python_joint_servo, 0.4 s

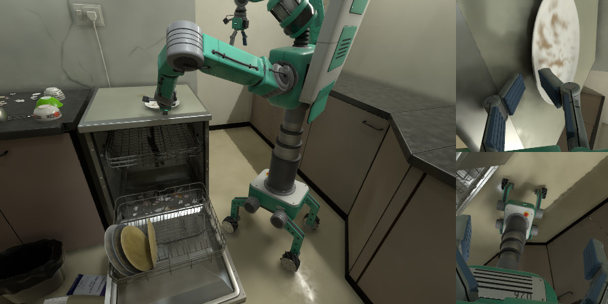R joints 165 -4 38 92 -7 -74 39, 399 -34 964, 0 0 -100, 0 -100 0, 116. L joints 147 62 3 115 70 -5 -62, 532 404 692, 68 -46 -57, 47 -32 82, 21. Torso joints 229. Base. Camera -344 1086 1103, 49 -70 -52, -81 -59 5
right.servo_j([2.879, -0.064, 0.663, 1.601, -0.116, -1.294, 0.689])
right.gripper.move(0.116)
left.servo_j([2.562, 1.082, 0.048, 2.014, 1.213, -0.083, -1.076])
left.gripper.move(0.021)
torso.move(0.229)
base.move(0.000, 0.000, 0.000)

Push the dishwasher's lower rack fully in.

right.servo_j([2.878, -0.064, 0.663, 1.600, -0.116, -1.295, 0.689])
left.servo_j([2.452, 1.085, 0.187, 1.979, 1.229, -0.039, -1.083])
